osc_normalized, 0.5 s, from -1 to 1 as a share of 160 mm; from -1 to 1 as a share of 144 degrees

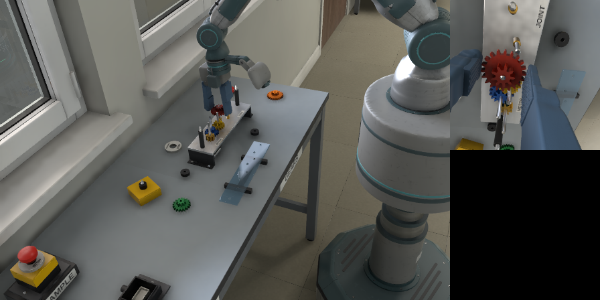R 493 290 105, -9 -2 -100, -98 -20 10, 52. Base. Camera -342 1108 858, 57 -55 -61, -73 -68 -8

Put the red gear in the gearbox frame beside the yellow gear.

[0.000, 0.000, -0.082, 0.000, 0.000, 0.000, 0.01, 0.000, 0.000, 0.000]
